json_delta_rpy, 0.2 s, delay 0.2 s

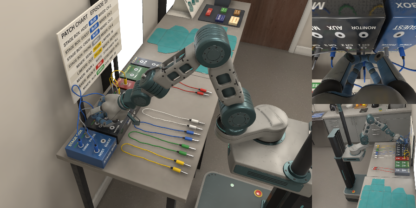R 690 186 954, 73 0 -69, 49 70 52, 6, tips 0 -7 157, 11 0 158, 0 18 156, -18 0 156. Base. Camera 215 845 1758, 24 -69 -68, -94 -35 2

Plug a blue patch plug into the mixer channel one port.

{"arm": {"position": {"x": -0.4, "y": -1.0, "z": -1.7}, "grip": 0.00}}
